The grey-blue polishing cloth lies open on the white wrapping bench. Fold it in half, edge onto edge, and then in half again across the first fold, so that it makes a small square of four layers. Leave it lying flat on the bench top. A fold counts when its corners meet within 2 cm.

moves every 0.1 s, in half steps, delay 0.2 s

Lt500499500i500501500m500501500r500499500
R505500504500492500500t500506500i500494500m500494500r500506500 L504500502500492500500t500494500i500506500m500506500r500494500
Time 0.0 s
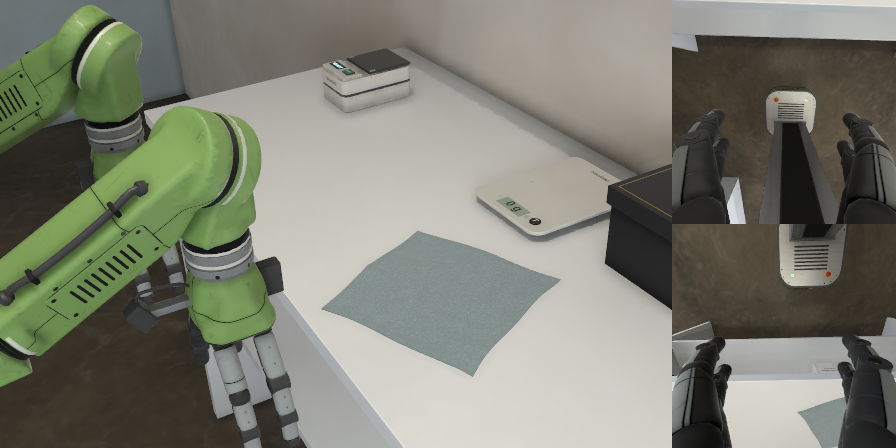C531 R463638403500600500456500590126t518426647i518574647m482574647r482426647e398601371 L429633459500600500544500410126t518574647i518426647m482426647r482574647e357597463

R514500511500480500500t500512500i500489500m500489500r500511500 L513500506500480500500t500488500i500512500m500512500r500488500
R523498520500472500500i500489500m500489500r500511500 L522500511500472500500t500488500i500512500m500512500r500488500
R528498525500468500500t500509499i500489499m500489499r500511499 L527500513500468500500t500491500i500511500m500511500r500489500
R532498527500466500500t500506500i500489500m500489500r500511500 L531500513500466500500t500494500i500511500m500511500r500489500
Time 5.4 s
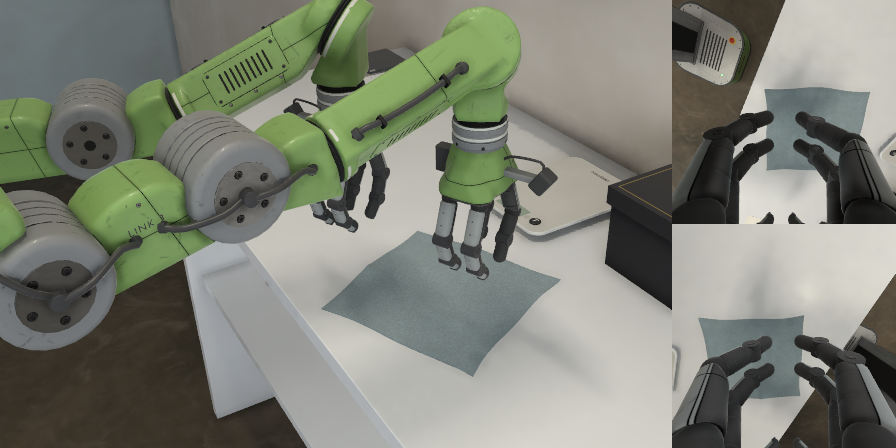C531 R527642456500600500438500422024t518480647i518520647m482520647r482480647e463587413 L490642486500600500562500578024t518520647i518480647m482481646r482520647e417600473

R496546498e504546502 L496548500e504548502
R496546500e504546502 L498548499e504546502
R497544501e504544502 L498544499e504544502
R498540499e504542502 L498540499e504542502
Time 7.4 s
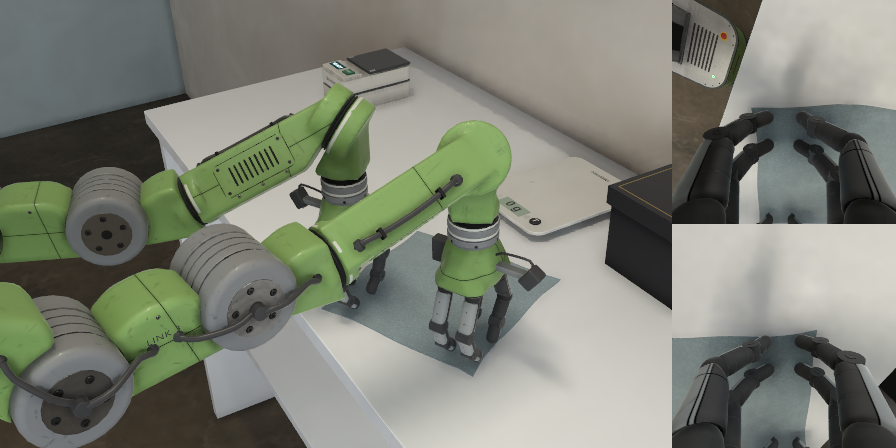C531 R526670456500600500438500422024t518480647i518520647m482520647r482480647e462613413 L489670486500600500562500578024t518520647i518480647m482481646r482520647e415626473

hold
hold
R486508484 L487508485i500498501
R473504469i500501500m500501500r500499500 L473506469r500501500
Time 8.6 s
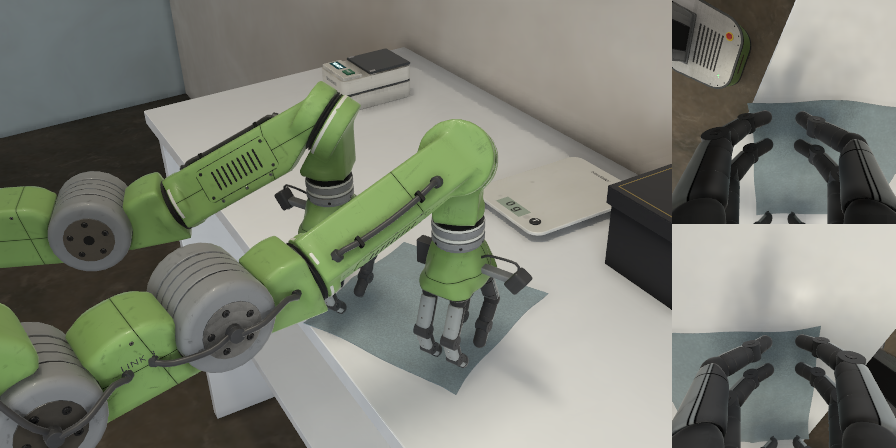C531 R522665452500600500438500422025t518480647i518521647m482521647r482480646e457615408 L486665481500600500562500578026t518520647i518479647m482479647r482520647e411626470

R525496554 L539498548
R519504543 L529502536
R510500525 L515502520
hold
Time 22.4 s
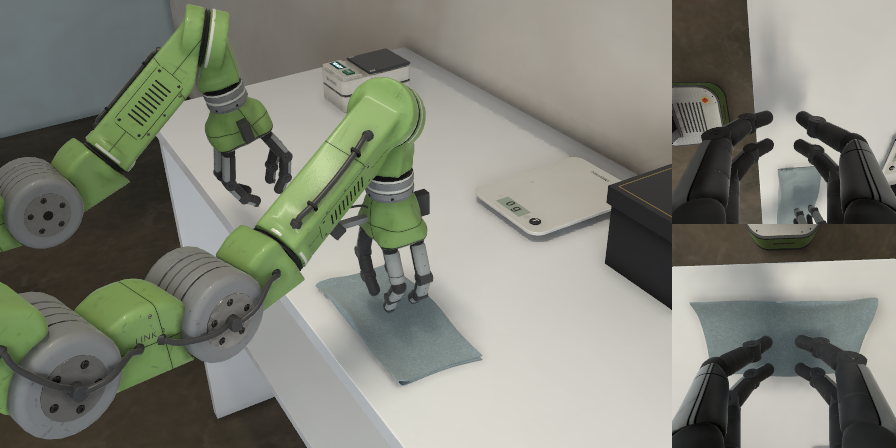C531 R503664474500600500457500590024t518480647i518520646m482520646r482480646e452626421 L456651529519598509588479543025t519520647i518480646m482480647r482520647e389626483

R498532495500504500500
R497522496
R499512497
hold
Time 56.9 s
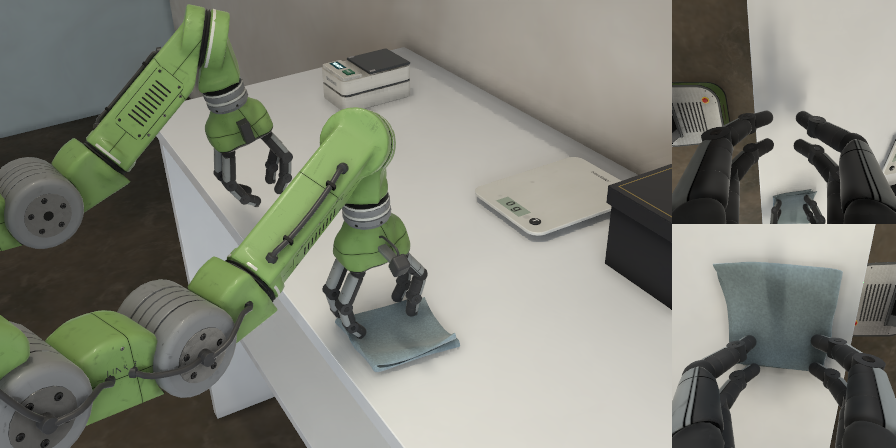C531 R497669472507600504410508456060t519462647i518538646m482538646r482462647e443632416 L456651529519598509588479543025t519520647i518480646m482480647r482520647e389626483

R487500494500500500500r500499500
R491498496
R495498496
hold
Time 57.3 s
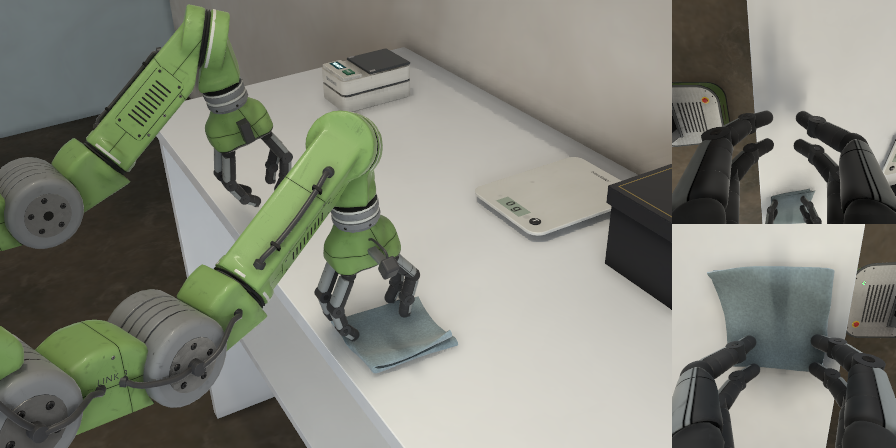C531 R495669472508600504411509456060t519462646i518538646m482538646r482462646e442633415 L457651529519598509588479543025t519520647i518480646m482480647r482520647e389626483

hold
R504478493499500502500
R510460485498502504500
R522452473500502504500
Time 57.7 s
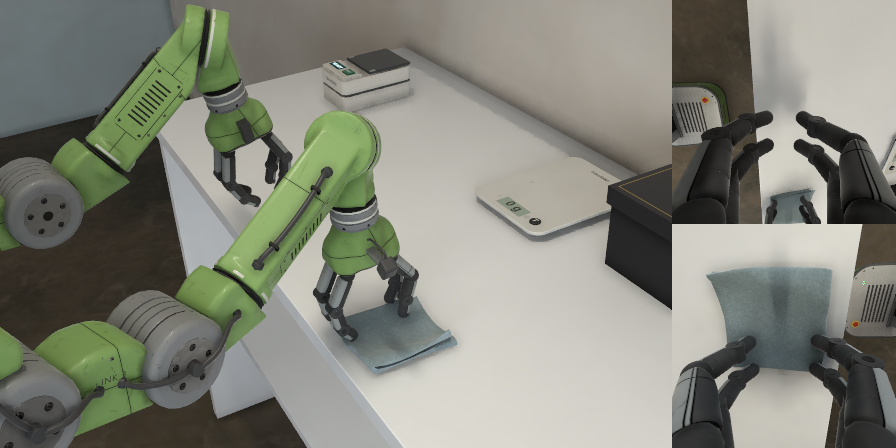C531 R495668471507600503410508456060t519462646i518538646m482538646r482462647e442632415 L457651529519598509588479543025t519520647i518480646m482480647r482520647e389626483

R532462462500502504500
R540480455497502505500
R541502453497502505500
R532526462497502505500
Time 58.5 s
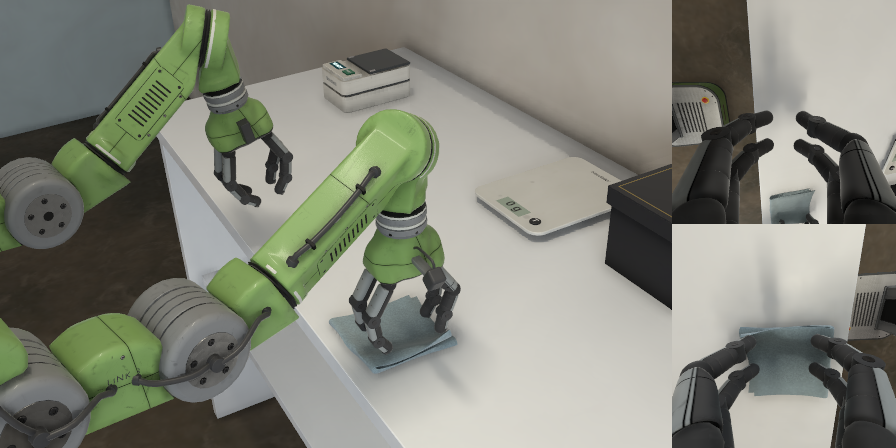C531 R506667459501600501409501459060t519462646i518538646m482538646r482462647e449627411 L457651529519598509588479543025t519520647i518480646m482480647r482520647e389626483

hold
R499502497500500500500t499500500
Rr500501500
hold
R497498496 L503498495t500503500i500497500m500497500r500503500
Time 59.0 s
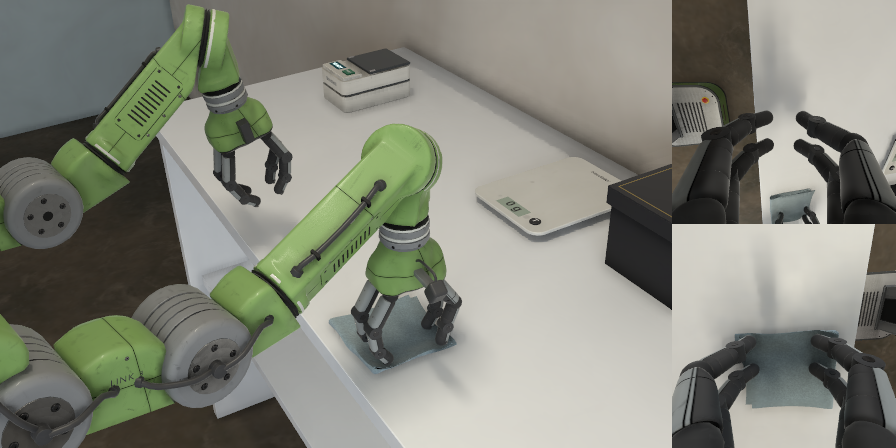C531 R506670459500600500409500459060t519462646i518538646m482538646r482462647e449629411 L456651529519598509588479543025t519520647i518480646m482480647r482520647e389626483

R498480495501500498500t500500501 L514500480499500502500t500508500i500492500m500491500r500508500
R500458491502498496500 L528500460497498505500t500512500i500488500m500487500r500513500
R505440480503498495500 L543500443496498507500
R510436465 L550500433496498507500
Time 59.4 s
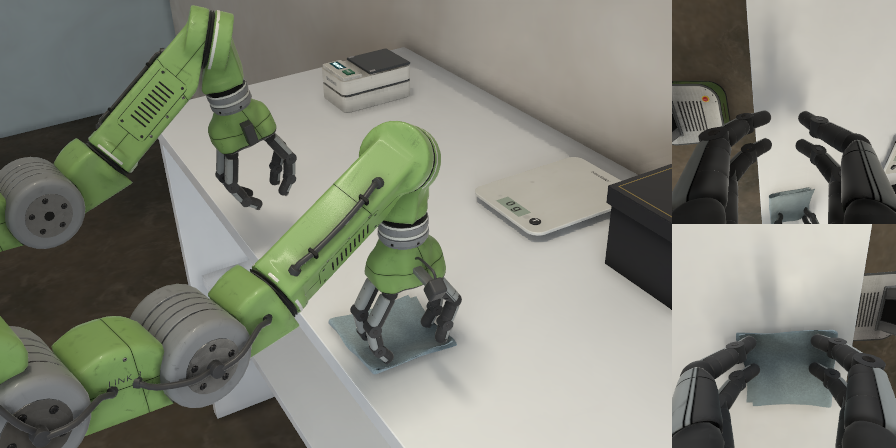C531 R506666458501600501409502459060t518462647i518538646m482538646r482462647e449628411 L460651525517598508588481544038t519527647i518474646m482474647r482526647e391625482

R516438445502500496500t500500499e506478492 L557506425496496507500i500497500e539482484
R521446430503498495500 L561510421496496507500
R525456421503498495500 L565514418495498506500
R526468415502498496500 L565518416495498506500
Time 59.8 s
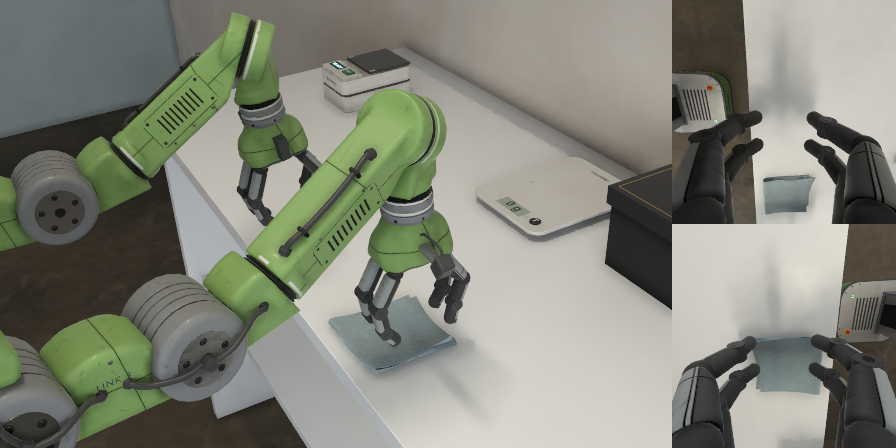C531 R510654449505600503409506458060t518462646i518538646m482538646r482462647e449623406 L471652511511599506588487546049t519533647i518467646m482467647r482533647e399622479

R529476414502498496500 L564524420495498506500
R528484416503498495500 L558528426495496506500
R524488423501500494500 L550528433495496506500
R520492432500500496500 L544526441496498505500
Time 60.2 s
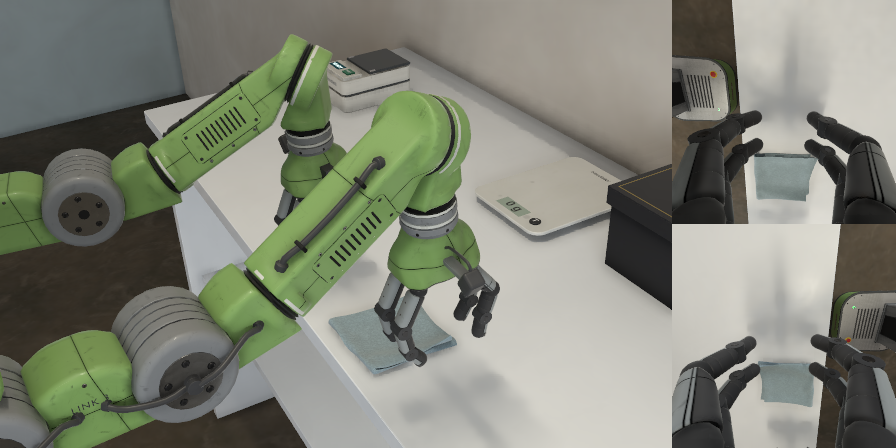C531 R515649433508600505410509457060t518462646i518538646m482538646r482462647e449621399 L483657496506600503588494548050t519533647i518467646m482467647r482533647e408621476

R516496445500498496500 L536524453496498505500
R511498459502498496500 L526520466496498503500
R505500476 L513512482
L502504496500500500500
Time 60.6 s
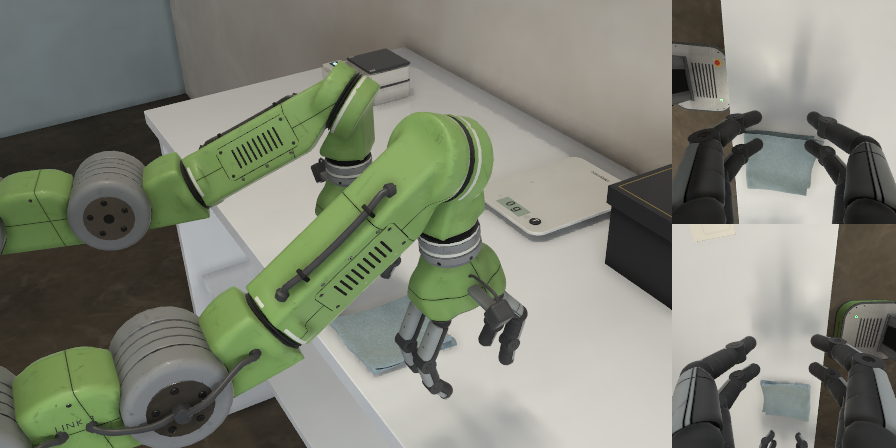C531 R520648420512599506411513456060t518462646i518538646m482538646r482462647e449622392 L492662484500600500587500550050t519533647i518467646m482467647r482533647e417621472

R497498501
hold
hold
hold
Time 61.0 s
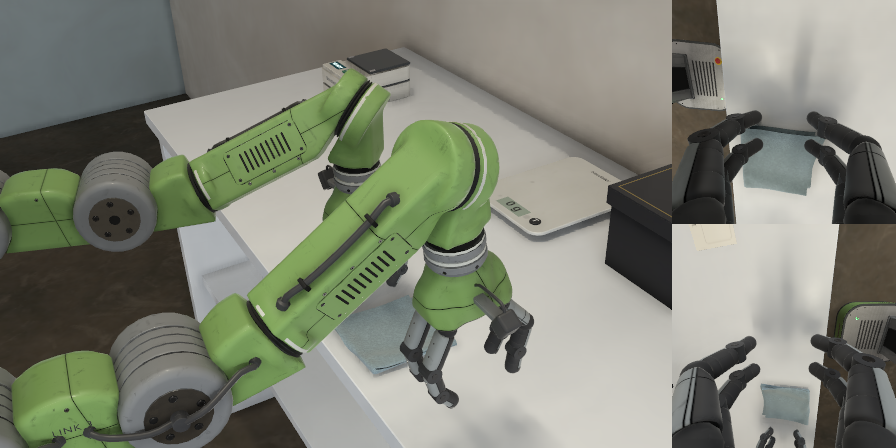C531 R520648418512599506411514456060t518462646i518538646m482538646r482462647e449622390 L493664483500600500587500550050t519533647i518467646m482467647r482533647e419621472

R497498501 L497498501
R496498503 L496498503
hold
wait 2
L486478520
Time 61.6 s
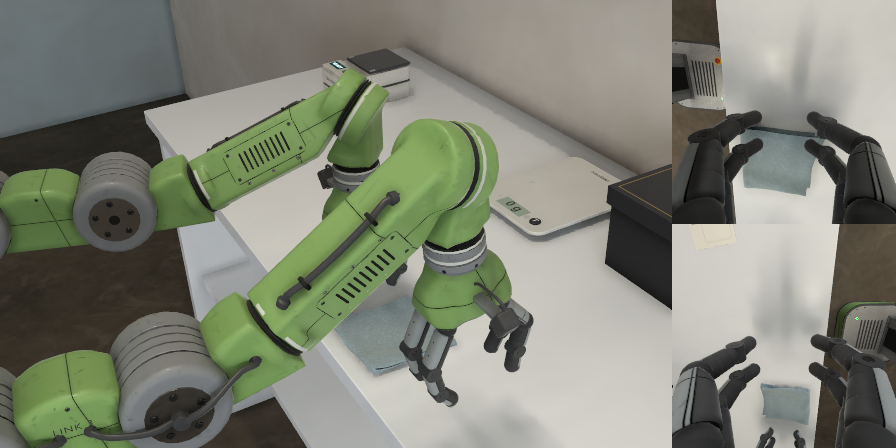C531 R520648419512599506411514456060t518462646i518538646m482538646r482462647e449622391 L493663483500600500587500550050t519533647i518467646m482467647r482533647e419621472

L473458542
L456448563
L446452574
L441460580
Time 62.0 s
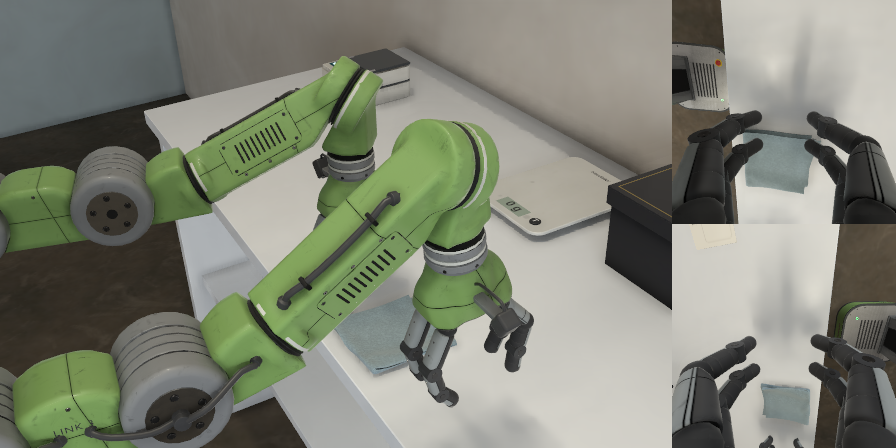C531 R520648419512599506411513456060t518462646i518538646m482538646r482462647e449622391 L490658489500600500587500550050t519533647i518467646m482467647r482533647e416617475

L442468578499500502500
L447478568
L456486554
L473492532
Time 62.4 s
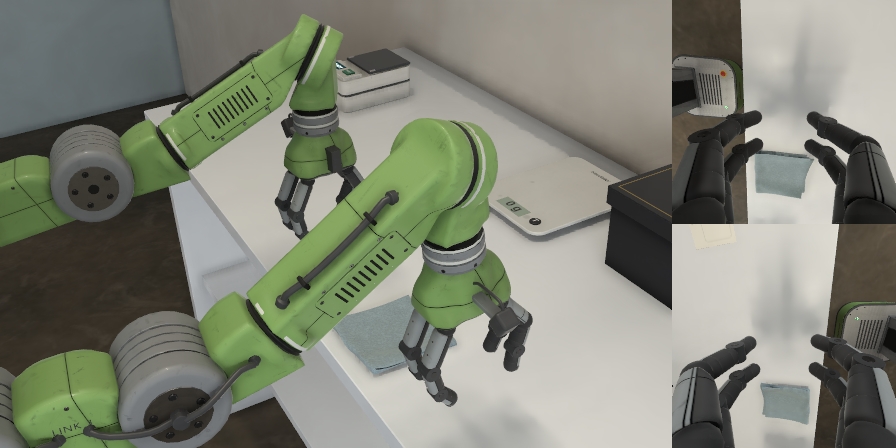C531 R520648419512599506411514456060t518462646i518538646m482538646r482462647e449622391 L480651503501600500587500550050t519533647i518467646m482467647r482533647e410614479

hold
L497498501
hold
hold
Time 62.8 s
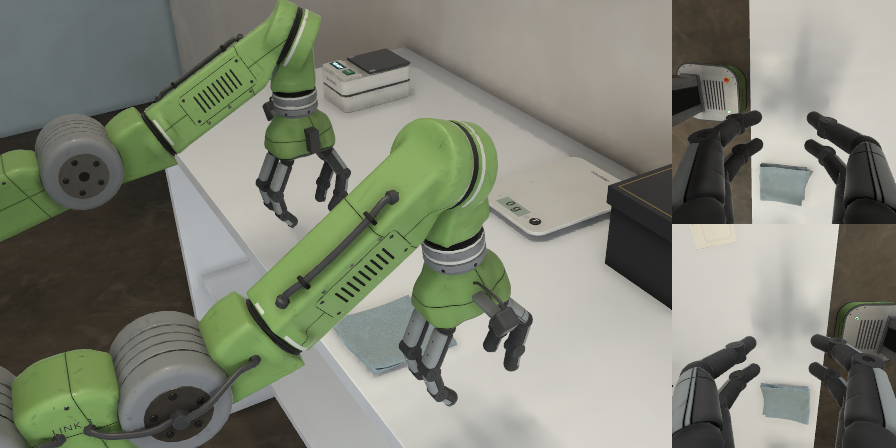C531 R520648419512599506411514456060t518462646i518538646m482538646r482462647e449622391 L474649511500600500587500550050t519533647i518467646m482467647r482533647e407612482

hold
hold
hold
hold
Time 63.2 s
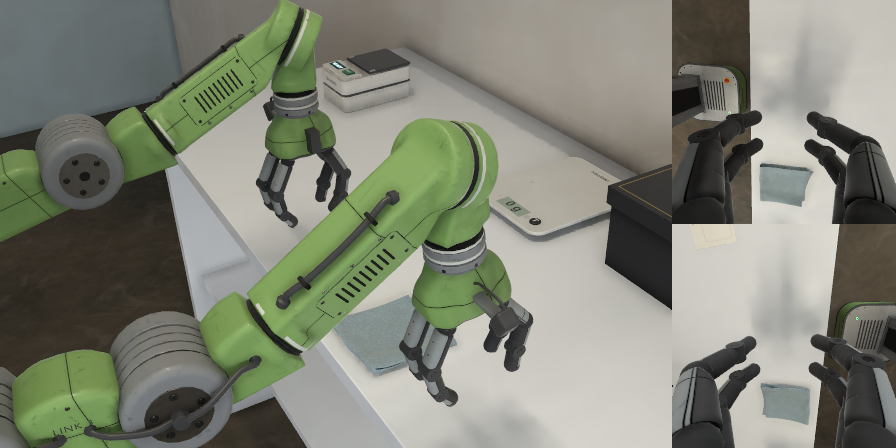C531 R520648419512599506411514456060t518462646i518538646m482538646r482462647e449622391 L474649511500600500587500550050t519533647i518467646m482467647r482533647e407612482

hold
hold
hold
hold
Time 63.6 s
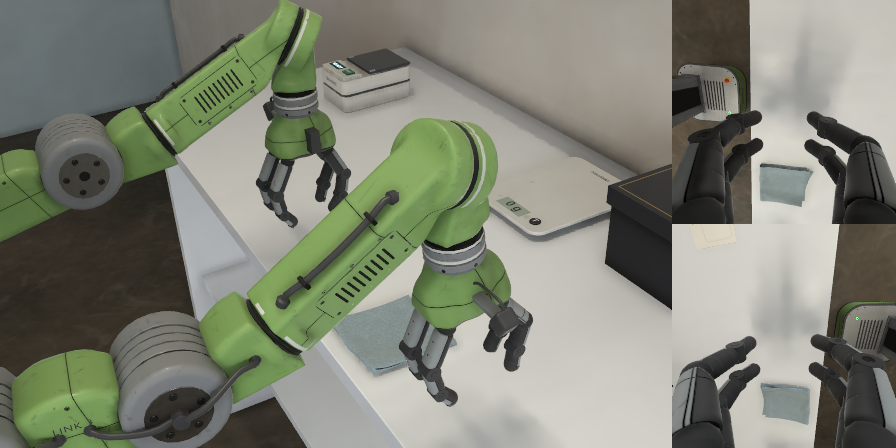C531 R520648419512599506411514456060t518462646i518538646m482538646r482462647e449622391 L474649511500600500587500550050t519533647i518467646m482467647r482533647e407612482

done
